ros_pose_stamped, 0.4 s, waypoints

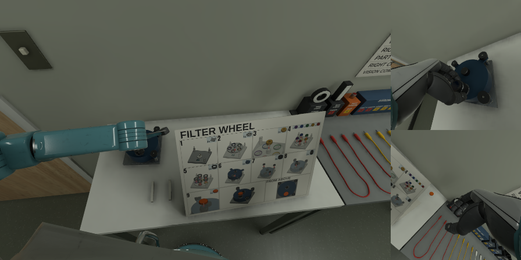R 468 -438 343, 0 0 -100, 92 39 0, 34, tips 15 22 125, 24 72 125, 6 71 125. L 418 279 82, 0 0 -100, -64 -77 0, 31, tips 17 -23 124, 24 -69 125, 6 -69 125. Base. Head 10 52. Camera 121 13 621, 60 11 -79, 18 -98 0
right_pose: {position: {x: 0.4676, y: -0.4384, z: 0.3431}, orientation: {x: -0.554, y: -0.833, z: -0.002, w: 0.000}}
right_gripper: {position: 0.0345}
right_thumb: {thumb_x: 0.0152, thumb_y: 0.0220, thumb_z: 0.1246}
right_index: {index_x: 0.0242, index_y: 0.0717, index_z: 0.1255}
right_middle: {middle_x: 0.0061, middle_y: 0.0712, middle_z: 0.1252}
left_pose: {position: {x: 0.4182, y: 0.2787, z: 0.0819}, orientation: {x: -0.941, y: 0.339, z: 0.001, w: 0.001}}
left_gripper: {position: 0.0312}
left_thumb: {thumb_x: 0.0167, thumb_y: -0.0229, thumb_z: 0.1244}
left_index: {index_x: 0.0237, index_y: -0.0694, index_z: 0.1253}
left_middle: {middle_x: 0.0064, middle_y: -0.0689, middle_z: 0.1250}
base: {forward: 0.0000, left: 0.0000, turn_left: 0.000}
head: {pan: 0.181, tilt: 0.909}

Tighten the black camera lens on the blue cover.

right_pose: {position: {x: 0.4675, y: -0.4383, z: 0.3431}, orientation: {x: -0.554, y: -0.833, z: -0.002, w: 0.000}}
right_thumb: {thumb_x: 0.0154, thumb_y: 0.0221, thumb_z: 0.1243}
right_index: {index_x: 0.0238, index_y: 0.0716, index_z: 0.1252}
right_middle: {middle_x: 0.0062, middle_y: 0.0710, middle_z: 0.1252}
left_pose: {position: {x: 0.4181, y: 0.2788, z: 0.0821}, orientation: {x: -0.945, y: 0.327, z: 0.000, w: 0.000}}
left_gripper: {position: 0.0366}
left_thumb: {thumb_x: 0.0159, thumb_y: -0.0225, thumb_z: 0.1244}
left_index: {index_x: 0.0238, index_y: -0.0714, index_z: 0.1254}
left_middle: {middle_x: 0.0064, middle_y: -0.0724, middle_z: 0.1250}
base: {forward: 0.0002, left: -0.0002, turn_left: 0.000}
